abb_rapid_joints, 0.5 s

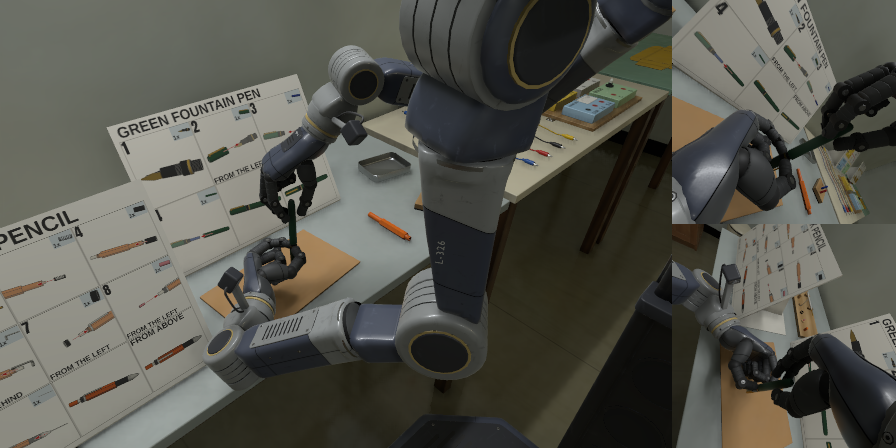R joints -8 40 -57 83 29 -70 6, 407 164 177, -1 -4 -100, 49 87 -4, 12, tips 14 33 124, 25 60 126, 6 59 125, -10 43 56, -22 42 51. L joints 74 3 -42 54 94 -85 -27, 408 158 98, 3 -100 6, -99 -3 11, 0, tips 18 -35 106, 19 -55 108, 6 -45 63, -10 -43 57, -20 -38 54. Torso joints 674. Base. Camera -101 520 611, 60 -53 -60, -66 -75 0
T_ROB_R: MoveAbsJ [-7.8,39.8,-56.8,83.1,29.5,-70.4,6.2], vmax, fine, tool0;
T_ROB_R: g_MoveTo 11.9;
T_ROB_R: Set_thumb [14.3,32.7,124.4];
T_ROB_R: Set_index [24.7,59.9,126.1];
T_ROB_R: Set_middle [6.2,59.3,124.9];
T_ROB_R: Set_ring [-10.1,43.2,55.6];
T_ROB_R: Set_little [-22.0,41.8,50.5];
T_ROB_L: MoveAbsJ [74.5,3.0,-41.9,54.4,94.1,-85.4,-26.7], vmax, fine, tool0;
T_ROB_L: g_MoveTo 0.1;
T_ROB_L: Set_thumb [17.6,-35.1,106.0];
T_ROB_L: Set_index [19.3,-55.5,108.3];
T_ROB_L: Set_middle [6.4,-44.9,62.9];
T_ROB_L: Set_ring [-9.8,-42.8,56.8];
T_ROB_L: Set_little [-20.1,-38.1,54.0];
Set_torso [673.8];
Set_base [0.0,0.0,0.0];

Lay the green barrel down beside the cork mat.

T_ROB_R: MoveAbsJ [-31.3,42.2,-49.4,74.1,-5.5,-97.3,74.9], vmax, fine, tool0;
T_ROB_R: g_MoveTo 12.0;
T_ROB_R: Set_thumb [14.3,32.7,123.6];
T_ROB_R: Set_index [24.7,61.0,125.1];
T_ROB_R: Set_middle [6.2,59.1,124.8];
T_ROB_R: Set_ring [-10.1,42.2,56.5];
T_ROB_R: Set_little [-22.0,41.8,51.5];
T_ROB_L: MoveAbsJ [74.4,3.1,-41.9,54.2,94.3,-85.3,-26.8], vmax, fine, tool0;
T_ROB_L: g_MoveTo 0.0;
T_ROB_L: Set_thumb [19.7,-53.8,95.5];
T_ROB_L: Set_index [22.3,-38.5,95.7];
T_ROB_L: Set_middle [6.4,-45.0,63.5];
T_ROB_L: Set_ring [-10.2,-42.3,56.7];
T_ROB_L: Set_little [-19.3,-38.1,54.4];
Set_base [-0.2,-0.2,0.0];
